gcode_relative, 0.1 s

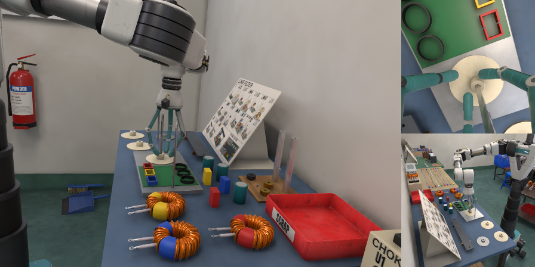R 478 -134 47, -4 1 -100, -44 90 2, 34, tips 0 -23 199, 21 12 199, -20 12 199. Base. Camera 97 -971 373, 50 82 -27, 86 -50 9

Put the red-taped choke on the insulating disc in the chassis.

G91 G1 X6.9 Y-20.0 Z6.5 A0.1 B-0.2 C1.5 S42.3
M100 (thumb) 0.0 -0.9 0.1
